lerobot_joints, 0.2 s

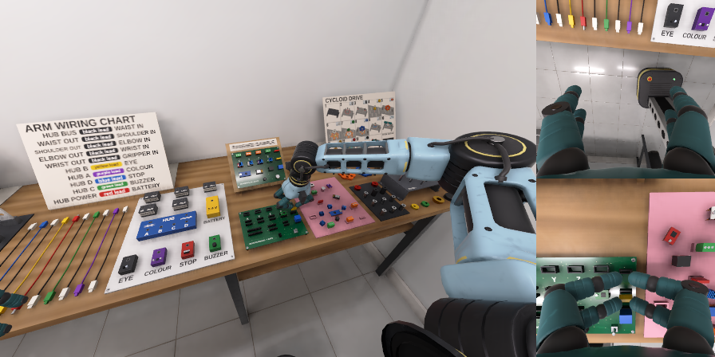R joints 111 57 -119 108 -93 68 -35, 503 -256 839, 21 -1 -98, -8 -100 0, 6, tips 19 -11 109, 19 11 109, -19 12 110, -19 -12 109. L joints 101 90 -74 125 -74 112 -52, 333 359 991, 0 0 -100, 0 -100 0, 112, tips 19 66 131, 19 -66 131, -19 -66 131, -19 66 131. Torso joints 591. Base. Camera 133 -30 1302, 72 -27 -63, -35 -94 0
{"right_j1.pos": 110.9, "right_j2.pos": 56.9, "right_j3.pos": -119.3, "right_j4.pos": 108.1, "right_j5.pos": -92.7, "right_j6.pos": 68.4, "right_j7.pos": -34.9, "right_grip.pos": 5, "right_thumb_x.pos": 18.6, "right_thumb_y.pos": -11.1, "right_thumb_z.pos": 109.0, "right_index_x.pos": 18.6, "right_index_y.pos": 10.7, "right_index_z.pos": 109.0, "right_middle_x.pos": -18.6, "right_middle_y.pos": 12.4, "right_middle_z.pos": 109.7, "right_ring_x.pos": -18.6, "right_ring_y.pos": -12.1, "right_ring_z.pos": 109.4, "left_j1.pos": 101.4, "left_j2.pos": 90.1, "left_j3.pos": -74.4, "left_j4.pos": 125.1, "left_j5.pos": -73.7, "left_j6.pos": 111.8, "left_j7.pos": -51.8, "left_grip.pos": 100, "left_thumb_x.pos": 18.6, "left_thumb_y.pos": 66.1, "left_thumb_z.pos": 131.0, "left_index_x.pos": 18.6, "left_index_y.pos": -66.1, "left_index_z.pos": 131.0, "left_middle_x.pos": -18.6, "left_middle_y.pos": -66.1, "left_middle_z.pos": 131.0, "left_ring_x.pos": -18.6, "left_ring_y.pos": 66.1, "left_ring_z.pos": 131.0, "t1.pos": 590.6, "forward.pos": 0.0, "left.pos": 0.0, "turn_left.pos": 0.0}

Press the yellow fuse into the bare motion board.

{"right_j1.pos": 110.7, "right_j2.pos": 56.7, "right_j3.pos": -119.3, "right_j4.pos": 107.6, "right_j5.pos": -92.1, "right_j6.pos": 68.4, "right_j7.pos": -35.4, "right_grip.pos": 5, "right_thumb_x.pos": 18.6, "right_thumb_y.pos": -11.3, "right_thumb_z.pos": 109.1, "right_index_x.pos": 18.6, "right_index_y.pos": 10.9, "right_index_z.pos": 109.1, "right_middle_x.pos": -18.6, "right_middle_y.pos": 4.4, "right_middle_z.pos": 104.7, "right_ring_x.pos": -18.6, "right_ring_y.pos": -5.6, "right_ring_z.pos": 104.7, "left_j1.pos": 101.4, "left_j2.pos": 90.1, "left_j3.pos": -74.4, "left_j4.pos": 125.1, "left_j5.pos": -73.7, "left_j6.pos": 111.8, "left_j7.pos": -51.8, "left_grip.pos": 100, "left_thumb_x.pos": 18.6, "left_thumb_y.pos": 66.1, "left_thumb_z.pos": 131.0, "left_index_x.pos": 18.6, "left_index_y.pos": -66.1, "left_index_z.pos": 131.1, "left_middle_x.pos": -18.6, "left_middle_y.pos": -66.1, "left_middle_z.pos": 131.1, "left_ring_x.pos": -18.6, "left_ring_y.pos": 66.1, "left_ring_z.pos": 131.0, "t1.pos": 590.6, "forward.pos": 0.0, "left.pos": 0.0, "turn_left.pos": 0.0}
